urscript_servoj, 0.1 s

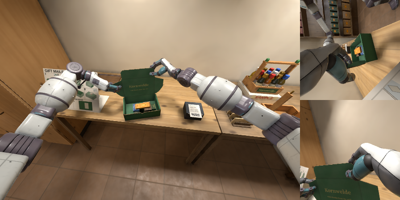R joints 72 47 -56 98 42 -14 68, 857 -90 1062, 33 78 -52, 88 -6 47, 11, tips 21 40 153, 30 71 155, 6 71 155. L joints 71 33 -33 69 106 -85 -140, 841 171 960, 53 -60 -59, 75 66 0, 40, tips 21 -28 153, 30 -88 155, 6 -89 155. Torso joints 488. Base. Head -6 45. Camera 192 -9 1455, 70 -7 -71, -10 -99 0
servoj([1.2498, 0.8125, -0.9780, 1.7048, 0.7389, -0.2495, 1.1833]) # right
rq_move(232) # right
set_thumb([0.021, 0.040, 0.153]) # right
set_index([0.030, 0.071, 0.155]) # right
set_middle([0.006, 0.071, 0.155]) # right
servoj([1.2327, 0.5693, -0.5819, 1.2038, 1.8527, -1.4816, -2.4394]) # left
rq_move(169) # left
set_thumb([0.021, -0.028, 0.153]) # left
set_index([0.030, -0.088, 0.155]) # left
set_middle([0.006, -0.089, 0.155]) # left
set_torso([0.488])
set_base([0.000, 0.000, 0.0000])
set_head([-0.1034, 0.7868])

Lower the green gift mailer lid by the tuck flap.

servoj([1.3711, 0.8688, -1.2333, 1.6191, 0.6973, 0.1839, 1.0661]) # right
rq_move(255) # right
set_thumb([0.021, 0.045, 0.153]) # right
set_index([0.030, 0.065, 0.155]) # right
set_middle([0.006, 0.065, 0.155]) # right
servoj([1.2331, 0.5678, -0.5827, 1.1987, 1.8525, -1.4824, -2.4420]) # left
set_middle([0.006, -0.088, 0.155]) # left
set_base([0.000, 0.000, -0.0001])
